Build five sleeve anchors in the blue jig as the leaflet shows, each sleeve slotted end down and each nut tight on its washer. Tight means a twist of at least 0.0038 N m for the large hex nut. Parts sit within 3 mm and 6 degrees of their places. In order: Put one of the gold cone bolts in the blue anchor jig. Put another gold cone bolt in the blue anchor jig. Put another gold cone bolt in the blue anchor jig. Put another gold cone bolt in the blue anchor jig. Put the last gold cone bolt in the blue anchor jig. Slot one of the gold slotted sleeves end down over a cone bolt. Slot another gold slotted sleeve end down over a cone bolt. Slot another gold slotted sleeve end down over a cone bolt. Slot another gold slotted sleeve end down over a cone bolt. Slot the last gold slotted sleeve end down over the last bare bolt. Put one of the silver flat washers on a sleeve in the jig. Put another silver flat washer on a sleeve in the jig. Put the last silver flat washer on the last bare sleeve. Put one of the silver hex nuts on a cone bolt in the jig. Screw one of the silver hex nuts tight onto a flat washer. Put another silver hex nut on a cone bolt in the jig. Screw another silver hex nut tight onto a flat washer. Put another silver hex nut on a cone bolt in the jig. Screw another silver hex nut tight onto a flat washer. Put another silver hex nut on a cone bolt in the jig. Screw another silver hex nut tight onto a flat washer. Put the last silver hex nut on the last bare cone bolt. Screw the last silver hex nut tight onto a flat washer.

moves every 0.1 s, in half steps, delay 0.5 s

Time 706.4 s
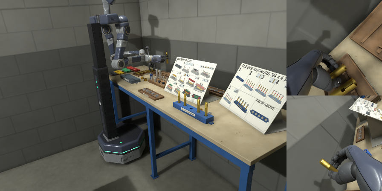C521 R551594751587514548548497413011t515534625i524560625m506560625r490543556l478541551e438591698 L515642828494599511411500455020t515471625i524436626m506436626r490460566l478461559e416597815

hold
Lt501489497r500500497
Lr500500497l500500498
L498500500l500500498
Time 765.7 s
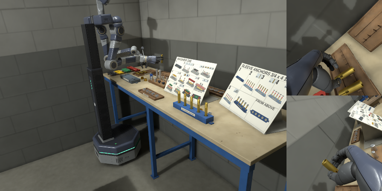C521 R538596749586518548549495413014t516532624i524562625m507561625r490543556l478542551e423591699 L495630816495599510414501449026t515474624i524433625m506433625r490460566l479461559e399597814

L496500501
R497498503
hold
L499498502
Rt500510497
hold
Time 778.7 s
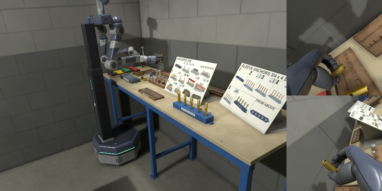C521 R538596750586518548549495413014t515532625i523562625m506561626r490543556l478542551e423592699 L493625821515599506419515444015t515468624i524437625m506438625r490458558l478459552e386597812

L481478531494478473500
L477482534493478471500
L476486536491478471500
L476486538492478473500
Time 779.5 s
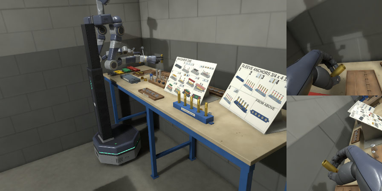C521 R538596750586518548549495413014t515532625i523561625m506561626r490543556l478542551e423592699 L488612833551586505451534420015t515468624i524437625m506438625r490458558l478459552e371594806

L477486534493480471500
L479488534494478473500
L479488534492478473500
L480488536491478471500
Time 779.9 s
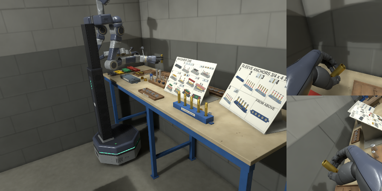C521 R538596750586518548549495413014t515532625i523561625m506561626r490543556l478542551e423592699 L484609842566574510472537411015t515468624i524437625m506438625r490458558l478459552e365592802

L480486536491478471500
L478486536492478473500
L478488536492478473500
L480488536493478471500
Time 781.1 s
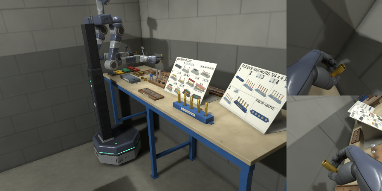C521 R538596750586518548549495413014t515532625i523561625m506561626r490543556l478542551e423592699 L472599867587527540537516408015t514468624i524437625m506438625r490458558l478459552e365591797

L498498499
hold
hold
B497496500
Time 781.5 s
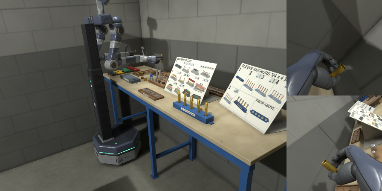C521 R538596750586518548549495413014t515532625i523561625m506561626r490543556l478542551e423592699 L470598871586520547546508412015t514467624i524437625m506438625r490458558l478459552e367592797

B491489500
B485481500
B479474500
Lt500494498i499502500m500505498 B474467499
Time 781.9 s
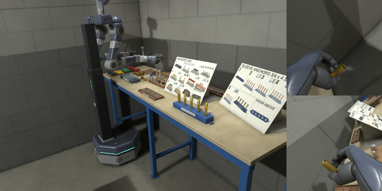C521 R538596750586518548549495413014t515532625i523561625m506561626r490543556l478542551e423592699 L470597871586519548547507412015t514467624i524437625m506438625r490458558l478459552e367592797

B470461499
B466457499
B463453500
B460450500
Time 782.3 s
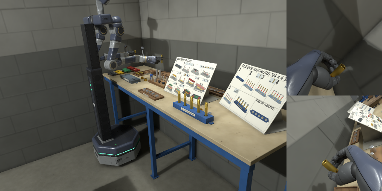C521 R537596743586518548549494413014t515532625i523561625m506561626r490543556l478542551e421591689 L469598865586519547547507412015t514467624i524437625m506438625r490458558l478459552e365592787

B459448499
B459448499
B459449499
B460450499
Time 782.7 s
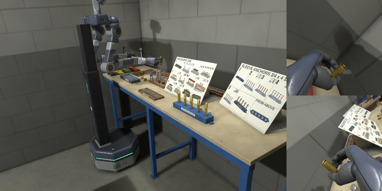C521 R534596723586518547549495413014t515532625i523561625m506561626r490543556l478542551e418592672 L466597845586519547547507412015t514468624i523437625m506438625r490458558l478459552e362592771

B463453499
B467457500
B470462500
B474468500
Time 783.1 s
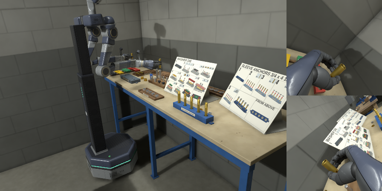C521 R529596693586518547549495413014t515532625i523561625m506561626r490543556l478542551e413592643 L461597816586519547547507412015t514468624i523437625m506438625r490458558l478459552e358592742

Rt500510498m500496499 B480475499
B486482499
B492489500
hold
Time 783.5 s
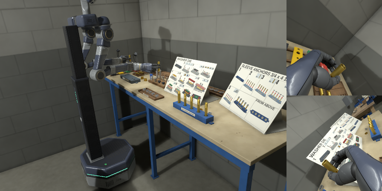C521 R524596666586518547549495413014t515532625i523561625m506561626r490543556l478542551e409592617 L457597788586519547546508412015t514468624i523437625m506438625r490458558l478459552e354592716

B500496500
B500492500
B499486500
B499480500
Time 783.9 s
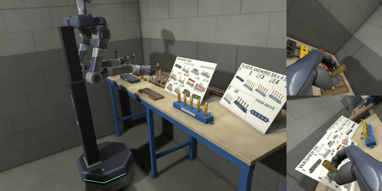C521 R521596650586518547549495413014t514532625i523561625m506561626r490543556l478542551e406592601 L454597773586519547546508412015t514468624i523437625m506438625r490458558l478459552e351592700

B499474500
B499469500
B499464500
B499460500
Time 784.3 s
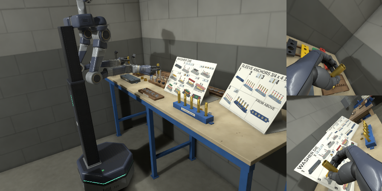C521 R522596650586518547549494413014t514532625i523561625m506561626r490543556l478542551e407592599 L455598773586519547546507412015t514468624i523437625m506438625r490458558l478459552e352592698

B498456500
Rt502510497m500495498 B498452501
B498448501
B498444500
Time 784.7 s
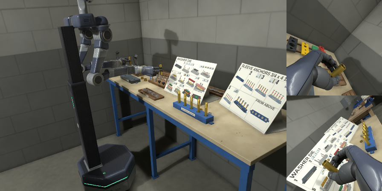C521 R528596637586518547549495413014t514532625i523561625m506561626r490543556l478542551e414592586 L461597760586519547546507412015t514468624i523437625m506438625r490458558l478459552e359592684

B498441500
B498439500
B498437500
B498435500
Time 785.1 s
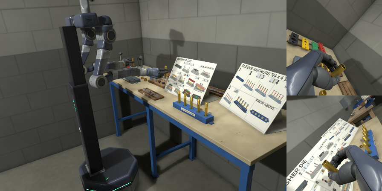C521 R537596620586518547549494413014t515532625i523561625m507561626r490543556l478542551e423592567 L470597742586519547546507412015t514468624i523437625m506438625r490458558l478459552e368592665

B498433500
B498432500
B498432501
B498432501
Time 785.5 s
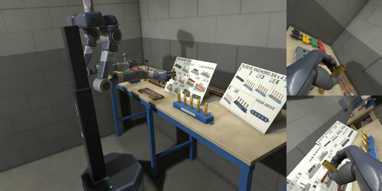C521 R548596599586518547549495413014t515532625i523561625m507561626r490543556l478542551e432592549 L481597721586519547546507412015t514468624i523437625m506438625r490458558l478459552e377592647

B498433500
B498434500
B497435500
Lt499494499 B497436500
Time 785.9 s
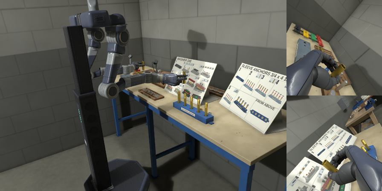C521 R563596569586518547549495413014t515532625i523561625m507561626r490543556l478542551e449592515 L496597691586519547547507412015t514468624i523437625m506438625r490458558l478459552e394592614

B498438500
B499441500
B498445500
B498448501
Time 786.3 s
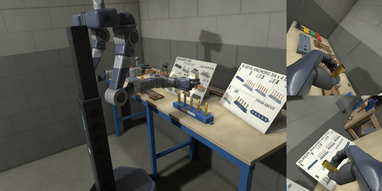C521 R575596546586518547549495413014t515532625i523561625m507561626r490543556l478542551e460592495 L508597668586519547547508412015t514468624i523437625m506438625r490458558l478459552e404592594

B498451501
B499456500
B499460500
B499464500
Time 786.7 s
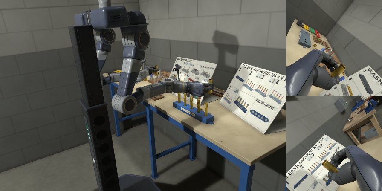C521 R587596521586518547549495413014t515532625i523561625m507561626r490543556l478542551e472592471 L520597643586519547547508412015t514468625i523437625m506438625r490458558l478459552e417592569

B499469500
B499475500
B499480500
B499485500
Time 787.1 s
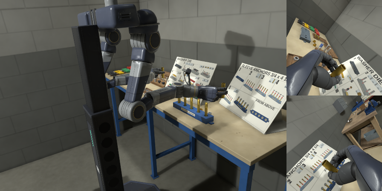C521 R597596501586518548549495413014t515532625i523561625m507561626r490543556l478542551e482592451 L530597623586519547547508412015t514468625i523437625m506438625r490458558l478459552e426592550

B500491500
hold
hold
hold
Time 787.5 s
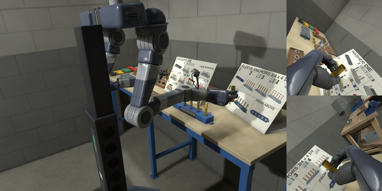C521 R604596489586518548549495413014t515532625i523561625m507561626r490543556l478542551e488592439 L537597611586519547547508412015t514468625i523437625m506438625r490458558l478459552e433592537

hold
hold
hold
R493500504
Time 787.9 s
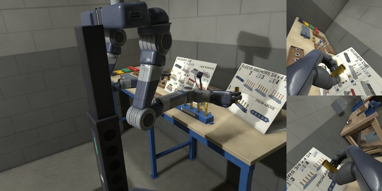C521 R606596485586518548549495413014t515532625i523561625m507561626r490543556l478542551e491592435 L538597607586519547547508412015t514468625i523437625m506438625r490458558l478459552e435592533

R487500513
R477500526 Lt501494498
R469502536501502498500
R463504546
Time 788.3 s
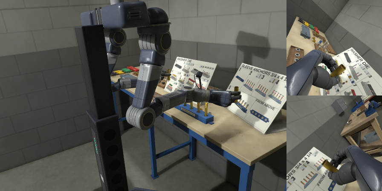C521 R606596485586518548549495413014t515532625i523561625m507561626r490543556l478542551e490592435 L538597607586519547547507412015t514468625i523437625m506438625r490458558l478459552e435592533

R458504551501502498500
R455504554t502509497m499494497
R455504556501502498500
R457504555
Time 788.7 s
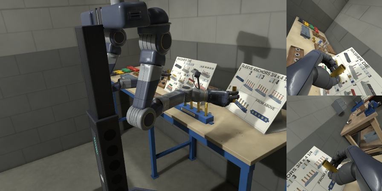C521 R603596488586518548549495413014t515532625i523561625m507561626r490543556l478542551e491592435 L538597607586519547547507412015t514468625i523437625m506438625r490458558l478459552e435592533

R457506551502502500500
R460510546
R466512539500502498500
R472516531m500496498
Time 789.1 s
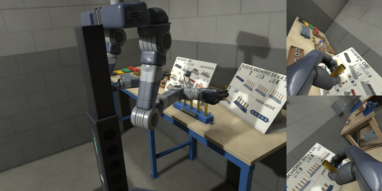C521 R595597499587517546548495412014t515532625i523561625m507561626r490543556l478542551e495593436 L538597607586519547547507412015t514468624i523437625m506438625r490458558l478459552e435592533

R479518523
R487520513
R491520506
R495514503
